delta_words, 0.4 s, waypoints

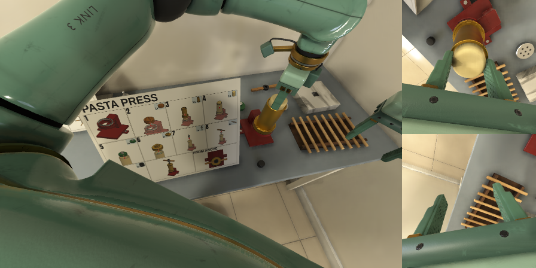R 393 329 164, 0 100 0, -69 0 73, 69. L 228 342 318, 0 100 0, 57 0 82, 46. Base. Camera 551, 0 86 51, 100 0 0

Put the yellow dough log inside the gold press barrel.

R right 0 L down 3 tipaway 0 open 16 B500500500
